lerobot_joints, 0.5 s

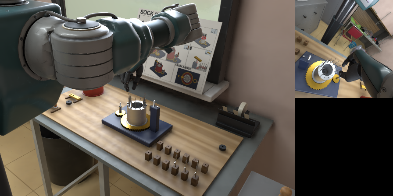R joints 91 12 -115 57 -39 90 54, 520 3 179, -6 7 -100, -94 32 8, 7, tips 15 31 124, 15 63 126, 7 44 70, -10 41 63, -21 39 57. Torso joints 809. Base. Camera -275 -455 636, 79 38 -48, 45 -89 4
{"j1.pos": 90.5, "j2.pos": 12.0, "j3.pos": -114.8, "j4.pos": 57.4, "j5.pos": -39.0, "j6.pos": 90.3, "j7.pos": 53.9, "grip.pos": 7, "thumb_x.pos": 15.0, "thumb_y.pos": 31.5, "thumb_z.pos": 124.4, "index_x.pos": 15.2, "index_y.pos": 62.8, "index_z.pos": 125.6, "middle_x.pos": 6.8, "middle_y.pos": 44.2, "middle_z.pos": 69.5, "ring_x.pos": -9.6, "ring_y.pos": 40.7, "ring_z.pos": 62.9, "little_x.pos": -21.5, "little_y.pos": 39.1, "little_z.pos": 56.5, "t1.pos": 809.5, "forward.pos": 0.0, "left.pos": 0.0, "turn_left.pos": 0.0}

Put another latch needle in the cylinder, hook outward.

{"j1.pos": 95.0, "j2.pos": 17.8, "j3.pos": -115.6, "j4.pos": 69.3, "j5.pos": -44.0, "j6.pos": 96.3, "j7.pos": 45.7, "grip.pos": 6, "thumb_x.pos": 14.8, "thumb_y.pos": 32.0, "thumb_z.pos": 124.3, "index_x.pos": 15.3, "index_y.pos": 61.3, "index_z.pos": 125.2, "middle_x.pos": 6.4, "middle_y.pos": 44.1, "middle_z.pos": 72.7, "ring_x.pos": -9.7, "ring_y.pos": 40.4, "ring_z.pos": 65.3, "little_x.pos": -20.9, "little_y.pos": 38.7, "little_z.pos": 59.4, "t1.pos": 809.4, "forward.pos": 0.0, "left.pos": 0.1, "turn_left.pos": 0.0}
